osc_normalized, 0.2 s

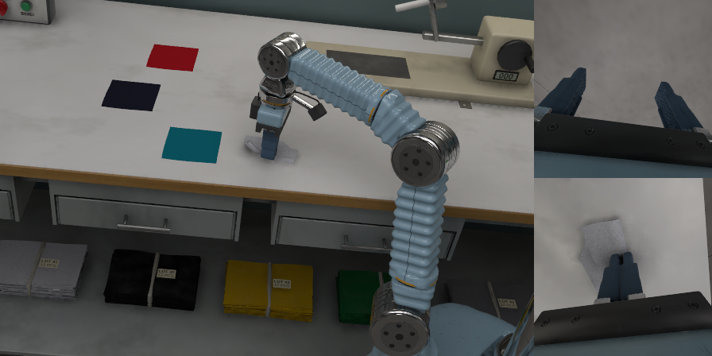R 71 -586 864, 0 -1 -100, 86 52 0, 5. L 424 203 956, 0 0 -100, 0 100 0, 94. Camera 981 214 1768, -59 -51 -63, -72 69 11

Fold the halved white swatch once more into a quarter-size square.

[0.000, -0.003, 0.000, -0.003, -0.002, 0.000, 0.96, 0.000, 0.000, 0.000, 0.000, 0.000, 0.000, -1.00]
